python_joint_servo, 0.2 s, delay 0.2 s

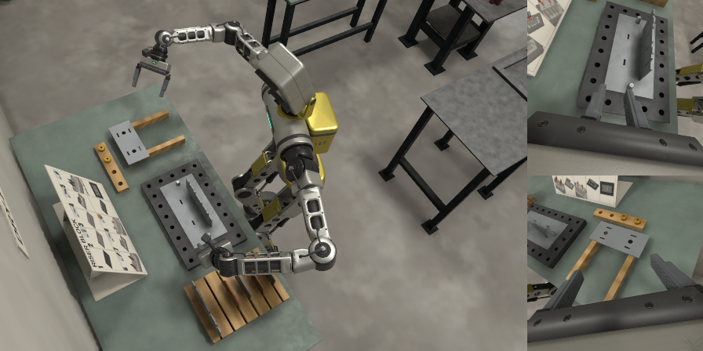R joints 53 71 -47 88 -64 63 -53, 517 -326 160, 42 65 -64, 84 -54 0, 108. L joints 36 92 -47 102 -47 60 -76, 394 346 114, 23 -67 -71, -94 -33 0, 30. Torso joints 408. Base. Camera 514 955 1658, -21 -47 -86, -97 22 12
right.servo_j([0.927, 1.239, -0.817, 1.531, -1.110, 1.101, -0.922])
right.gripper.move(0.108)
left.servo_j([0.628, 1.597, -0.828, 1.784, -0.819, 1.056, -1.319])
left.gripper.move(0.030)
torso.move(0.408)
base.move(0.000, 0.000, 0.000)

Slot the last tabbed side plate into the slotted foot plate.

right.servo_j([0.927, 1.239, -0.817, 1.531, -1.111, 1.102, -0.921])
left.servo_j([0.635, 1.531, -0.805, 1.384, -0.775, 1.327, -1.567])
